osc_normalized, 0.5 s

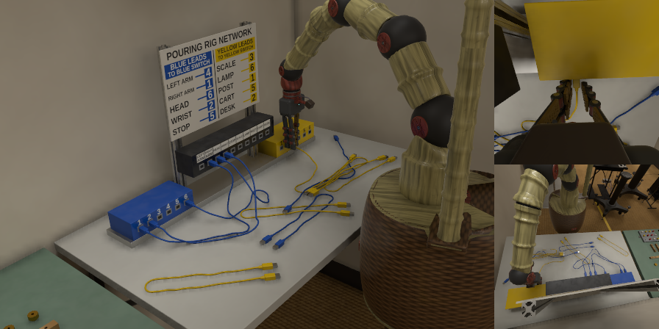R 573 -450 66, 0 0 -100, -27 -96 0, 21. Base. Camera -66 1212 864, 40 -80 -44, -90 -42 -6

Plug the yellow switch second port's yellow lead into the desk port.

[-0.189, -0.033, 0.165, -0.003, -0.002, -0.240, 0.69, -0.002, 0.001, -0.001]
